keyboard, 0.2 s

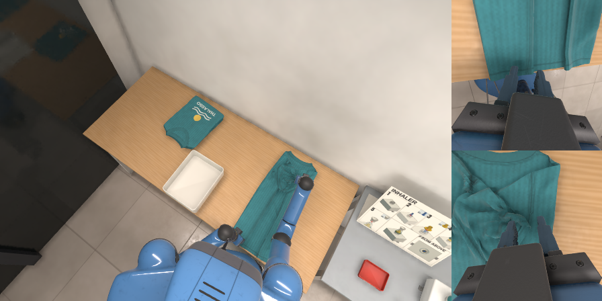R 449 1506 496, 20 91 37, 93 -5 -36, 36. L 70 1505 168, 34 94 -1, 67 -25 -70, 30. Base. Camera 2388, 0 91 42, 100 0 0

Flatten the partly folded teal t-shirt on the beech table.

R> a2 f3 w2 q2
